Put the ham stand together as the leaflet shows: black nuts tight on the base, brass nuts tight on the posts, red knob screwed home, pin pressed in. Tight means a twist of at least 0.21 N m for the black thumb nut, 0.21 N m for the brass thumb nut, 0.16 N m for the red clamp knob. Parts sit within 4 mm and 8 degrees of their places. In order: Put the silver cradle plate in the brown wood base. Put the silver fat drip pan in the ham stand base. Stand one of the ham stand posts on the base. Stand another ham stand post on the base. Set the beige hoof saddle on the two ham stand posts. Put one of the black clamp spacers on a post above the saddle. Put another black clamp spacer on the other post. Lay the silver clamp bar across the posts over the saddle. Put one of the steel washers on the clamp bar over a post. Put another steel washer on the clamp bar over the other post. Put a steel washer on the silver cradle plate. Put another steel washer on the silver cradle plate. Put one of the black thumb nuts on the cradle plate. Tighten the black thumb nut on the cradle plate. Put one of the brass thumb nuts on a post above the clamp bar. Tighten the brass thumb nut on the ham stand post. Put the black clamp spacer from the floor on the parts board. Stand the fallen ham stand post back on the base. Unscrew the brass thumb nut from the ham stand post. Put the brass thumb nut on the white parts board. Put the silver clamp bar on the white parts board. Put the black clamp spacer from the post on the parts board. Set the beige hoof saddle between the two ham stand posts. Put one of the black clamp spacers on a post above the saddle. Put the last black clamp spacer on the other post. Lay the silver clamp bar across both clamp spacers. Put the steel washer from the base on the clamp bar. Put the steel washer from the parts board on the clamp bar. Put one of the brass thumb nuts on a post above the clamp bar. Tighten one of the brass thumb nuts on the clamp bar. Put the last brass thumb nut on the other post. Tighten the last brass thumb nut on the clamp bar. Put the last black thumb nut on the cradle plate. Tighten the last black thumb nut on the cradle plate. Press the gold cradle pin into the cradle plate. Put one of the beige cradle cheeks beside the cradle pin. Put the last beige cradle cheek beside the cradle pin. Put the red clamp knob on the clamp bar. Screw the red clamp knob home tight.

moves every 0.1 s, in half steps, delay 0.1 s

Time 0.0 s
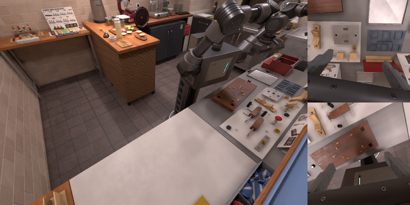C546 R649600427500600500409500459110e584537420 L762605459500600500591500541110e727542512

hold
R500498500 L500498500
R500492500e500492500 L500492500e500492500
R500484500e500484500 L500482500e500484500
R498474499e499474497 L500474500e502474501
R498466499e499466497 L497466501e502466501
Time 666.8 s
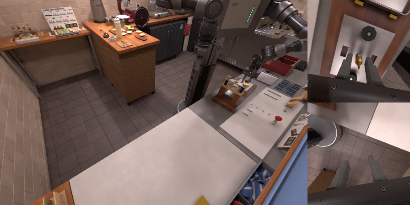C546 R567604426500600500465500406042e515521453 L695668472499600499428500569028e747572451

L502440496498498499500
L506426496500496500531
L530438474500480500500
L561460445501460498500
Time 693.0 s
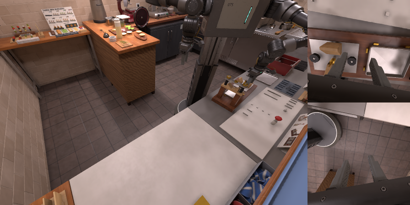C546 R548604441500600500450500414042e501521476 L687654451500600500417500444050e739559434

L522504390500466500500
L521504385500464500500e508486501
L519504385499464502500e499486497
L519504385498464499500
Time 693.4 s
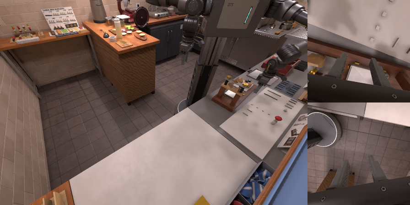C546 R549604441500600500450500414042e501521476 L691655430500600501432501427050e744556435

L519504385498464499500
L519504385498464499500
L521504385500464500500
L520506387500464500500
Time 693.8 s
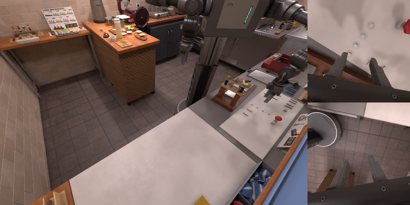C546 R548604441500600500450500414042e501521476 L695656407500600501452501412050e740555434

L519504385498464499500
L518506393498466499500
L516508403498470499500
L510516433498478499500
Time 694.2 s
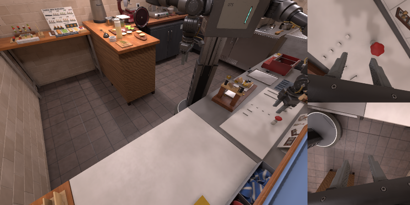C546 R549604441500600500450500414042e501521476 L699657388500600501471501404050e727558430

L504520463498488499500
L502516486
hold
L500502500498500499500
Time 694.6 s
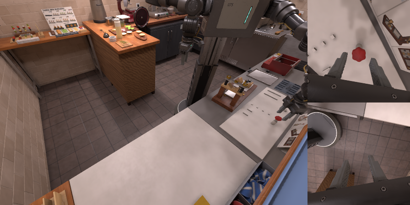C546 R548604441500600500450500414042e501521476 L701660376499600501484501401050e714563429

L500500500
hold
L500506500
L499520502
